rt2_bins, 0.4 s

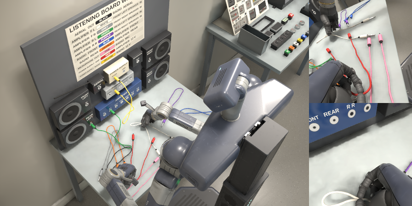R 503 -15 21, 18 55 -81, 61 -71 -34, 0, tips 16 34 107, 20 48 107, 7 45 63, -10 43 56, -22 42 51. L 306 245 18, -16 -7 -98, -44 90 1, 0, tips 18 -38 106, 20 -51 108, 6 -45 63, -10 -43 55, -22 -42 50. Base. Camera -272 718 1571, 42 -45 -79, -71 -70 2

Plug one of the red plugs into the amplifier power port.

0 128 126 125 107 123 130 254 128 128 128 128 128 128 128 128 128 128 128 128 128 128 128 123 124 123 128 128 128 254 128 128 128 128 128 128 128 128 128 128 128 128 128 128 128 128 128 128
